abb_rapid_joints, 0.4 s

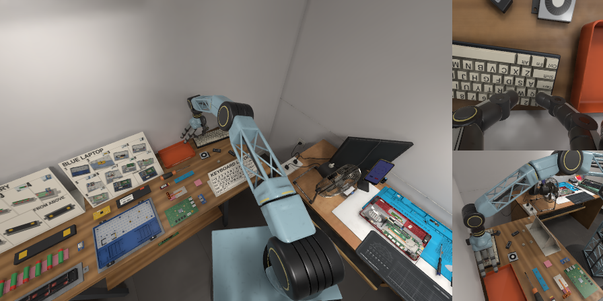R joints -12 77 23 44 -23 62 -87, 916 320 64, -2 3 -100, -43 90 3, 24, tips 0 -26 176, 30 124 158, 0 22 178, -30 123 158. Torso joints 630. Camera 16 197 956, 63 -5 -77, -8 -100 0
MoveAbsJ [-11.8,77.2,22.7,44.3,-23.0,62.0,-87.2], vmax, fine, tool0;
g_MoveTo 24.1;
Set_thumb [0.0,-25.8,175.8];
Set_index [30.3,124.0,157.6];
Set_middle [0.0,21.6,177.9];
Set_ring [-30.3,123.2,158.0];
Set_torso [630.0];

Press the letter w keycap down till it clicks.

MoveAbsJ [-11.2,78.4,24.8,43.1,-22.0,62.7,-90.9], vmax, fine, tool0;
g_MoveTo 22.6;
Set_thumb [0.0,-24.4,175.5];
Set_index [30.3,124.5,157.2];
Set_middle [0.0,21.5,177.9];
Set_ring [-30.3,124.2,157.2];
